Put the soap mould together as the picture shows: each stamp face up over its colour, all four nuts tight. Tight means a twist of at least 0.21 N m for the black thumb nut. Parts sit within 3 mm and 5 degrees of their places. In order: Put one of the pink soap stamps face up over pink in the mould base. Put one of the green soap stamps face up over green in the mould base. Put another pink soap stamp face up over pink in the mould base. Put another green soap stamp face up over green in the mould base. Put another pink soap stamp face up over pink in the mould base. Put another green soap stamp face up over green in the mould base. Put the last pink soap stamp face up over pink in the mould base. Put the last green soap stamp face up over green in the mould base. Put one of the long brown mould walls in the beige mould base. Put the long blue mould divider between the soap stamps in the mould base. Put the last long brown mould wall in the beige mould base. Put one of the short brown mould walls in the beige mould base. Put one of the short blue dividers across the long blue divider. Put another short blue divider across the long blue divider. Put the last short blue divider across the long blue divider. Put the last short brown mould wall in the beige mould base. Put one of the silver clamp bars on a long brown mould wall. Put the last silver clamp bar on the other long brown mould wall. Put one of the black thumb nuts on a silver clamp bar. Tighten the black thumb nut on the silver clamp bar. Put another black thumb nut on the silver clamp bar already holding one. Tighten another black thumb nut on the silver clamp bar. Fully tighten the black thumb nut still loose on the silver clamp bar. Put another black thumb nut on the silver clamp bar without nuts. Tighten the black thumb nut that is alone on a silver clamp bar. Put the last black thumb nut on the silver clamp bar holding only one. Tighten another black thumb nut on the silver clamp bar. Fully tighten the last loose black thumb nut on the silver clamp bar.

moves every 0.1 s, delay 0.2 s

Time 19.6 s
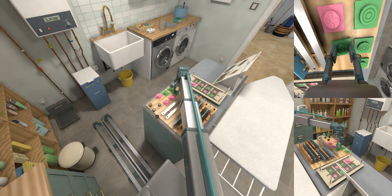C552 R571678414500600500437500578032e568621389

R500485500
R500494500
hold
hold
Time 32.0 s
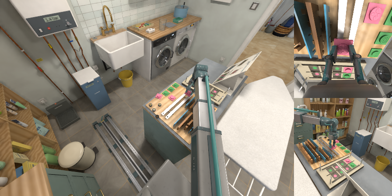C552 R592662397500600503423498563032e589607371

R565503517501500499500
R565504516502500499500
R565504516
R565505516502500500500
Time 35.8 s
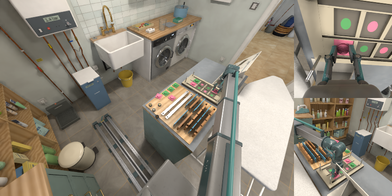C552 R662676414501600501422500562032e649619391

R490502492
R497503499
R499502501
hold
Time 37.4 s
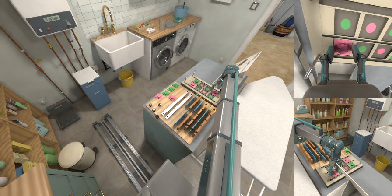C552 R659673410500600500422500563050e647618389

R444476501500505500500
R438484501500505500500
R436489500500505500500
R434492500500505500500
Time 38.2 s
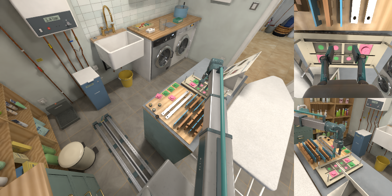C552 R621661411500600500429500571050e615606388

R434502500500505500500
R434503500500505500500
R435504500500505500500
R435506501500506501500
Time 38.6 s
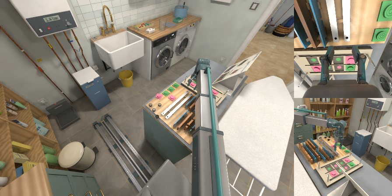C552 R601661411500600500434500575050e595606387

R435507501500505501500
R435509501500505501500
R435510500500505500500
R438512500500505500500
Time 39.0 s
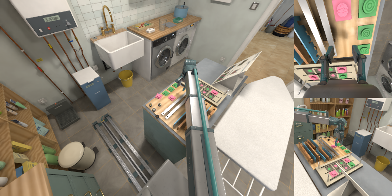C552 R576663412500600500439500579050e575607387

R443513500500505500500
R454514500500504501500
R467516500500503501500
R480514500
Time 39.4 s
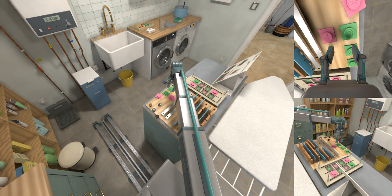C552 R555667412500600500444500583050e556611387

R490509500
hold
hold
hold
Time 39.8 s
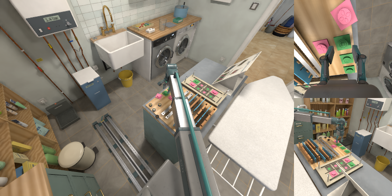C552 R548672412500600500446500584050e548615387

R500507501
R500514501
R500518501
R500517500
R500513499
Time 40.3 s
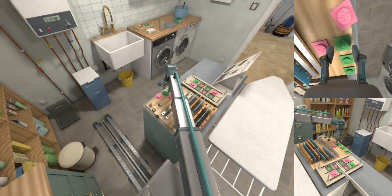C552 R548673412500600500446500584050e548617387

R500509499
R500505500
hold
hold
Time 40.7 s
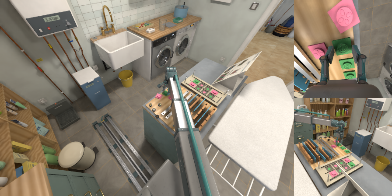C552 R548679412500600500446500584050e548621387

hold
R501500500500500500460
R500500500500500500460
R500500500500500500460
R500500500500500500460
R500500500500500500463
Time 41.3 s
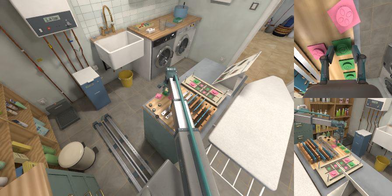C552 R548679412500600500446500584048e548622387

hold
hold
hold
hold
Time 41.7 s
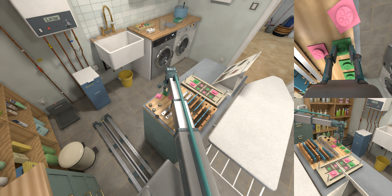C552 R548679412500600500446500584032e548622387

R500498500
R500495500
R500490500
R500484500
R500477500
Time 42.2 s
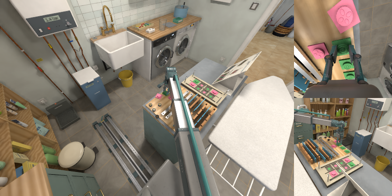C552 R548678412500600500446500584032e548621387

R500477500
R500485500
hold
hold
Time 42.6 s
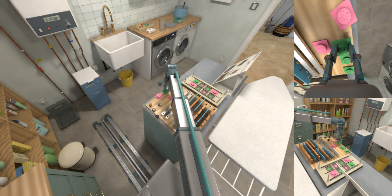C552 R548671412500600500446500584032e548615387

hold
R511496501
R524492502
R543489505501501500500
R555490506
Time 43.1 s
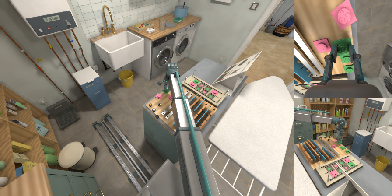C552 R548670412500600500446500584032e549614387

R564492507502501499500
R567494507
R569495507502501499500
R569496508
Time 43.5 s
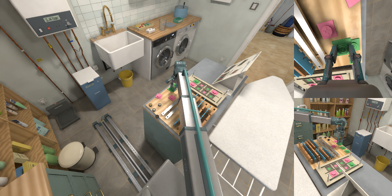C552 R565667414499600501447499585032e564611388

R569497508502501500500
R569498508
R569498507502500500500
R569499507502500499500
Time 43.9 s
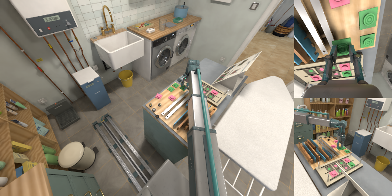C552 R589665416500600503447497585032e584610390

R569500508502501499500
R569501508502501499500
R569503508502501500500
R567505507
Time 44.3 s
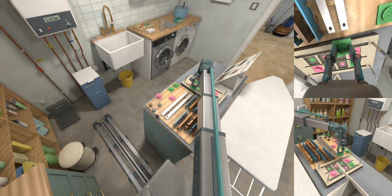C552 R610665419500600505447495585032e605609392

R563507507
R556509506501501500500
R544512505
R530514503
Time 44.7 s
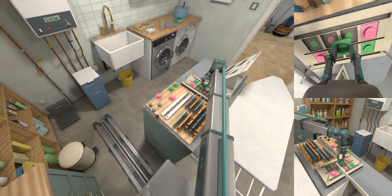C552 R636666421499600507448494585032e626610394

R517511501501500499500
hold
hold
hold
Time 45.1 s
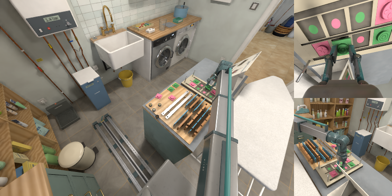C552 R648670423499600508449493586032e638614396

hold
R499503501
R499506501
R499508501
R500507500
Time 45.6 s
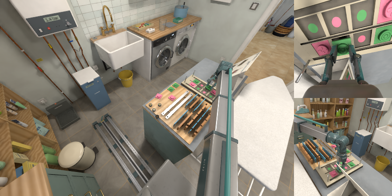C552 R649671423500600509449493586032e638615395

R500505498
R500503497
R500502496499501500500
R500502497498501500500
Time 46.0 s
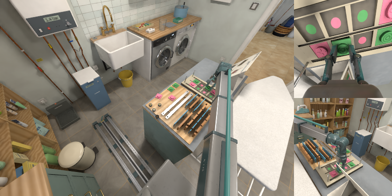C552 R649674423500600509449493586032e638617395

R500504499496500500500
R500505500495500500500
R500506501494500500500
R500505501495500500500
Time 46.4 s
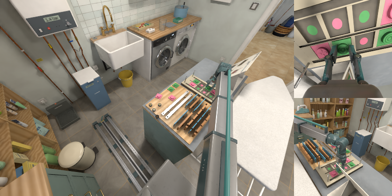C552 R649674422500600507449494586032e638617396

R500503501496500500500
hold
hold
hold
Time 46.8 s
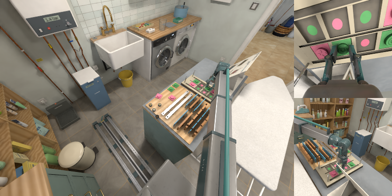C552 R649676422500600501449499586032e638619399

R500501500500500500518
hold
hold
hold
hold
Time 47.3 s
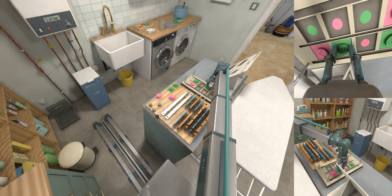C552 R649676422500600500449500586034e638619400

hold
R498494500
R496484500
R484476498500499500500
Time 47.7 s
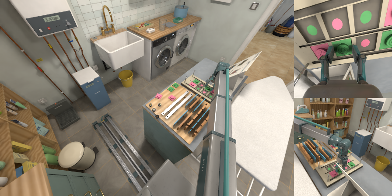C552 R649676422500600500449500586050e638619400

R465474494500497500500
R447479491500496500500
R437484489500495500500
R434489489500494500500
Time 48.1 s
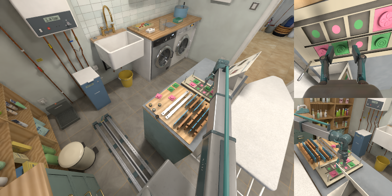C552 R642669422500600500447500585050e634613399

R433493489500494500500
R433494488500494500500
R432496488500494501500
R432497488500494501500
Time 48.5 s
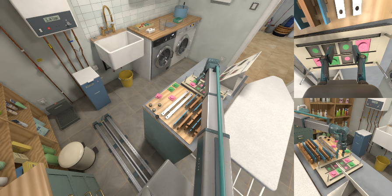C552 R619665418500600500442500581050e613609395

R432498489500494501500
R432499489500494500500
R433500489500494500500
R433501488500494500500
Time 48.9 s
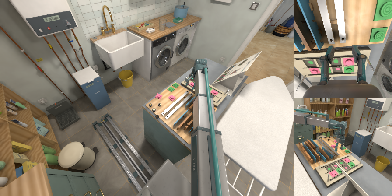C552 R599664414500600500437500577050e593608390

R432502488500494501500
R432503488499494501500
R432504489499494501500
R433505489500494500500
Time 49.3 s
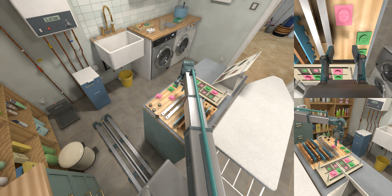C552 R572664410500600501431500572050e572608385

R433507489500494500500
R435508489500494500500
R440510490500495501500
R451512492500496501500
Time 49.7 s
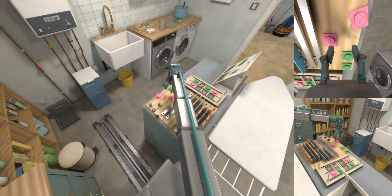C552 R549666406500600500426500567050e551610381

R464515493500497501500
R478513496
R489508498
hold
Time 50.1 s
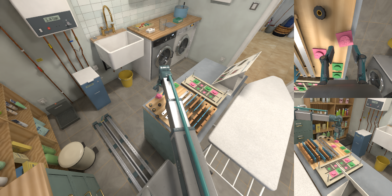C552 R533670403500600500422500563050e536613379

hold
R500500500
hold
R500504500
R501512500
R501517500500499500500
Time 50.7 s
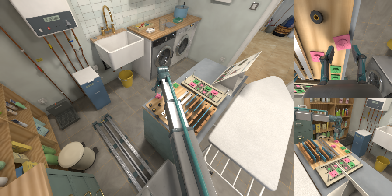C552 R531672403500600500422500563050e533615378

R501518500
R500515500
R500511500
R500507500
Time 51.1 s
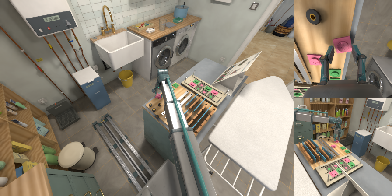C552 R531677403500600500422500562050e534619378

hold
hold
hold
R500500500500500500460
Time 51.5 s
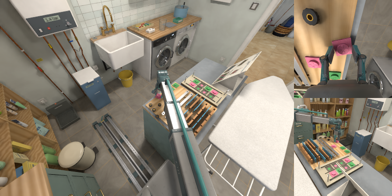C552 R531679403500600500422500562050e534622378

R500500500500500500460
R500500500500500500460
hold
R500500500500500500460
R500500500500500500467
hold
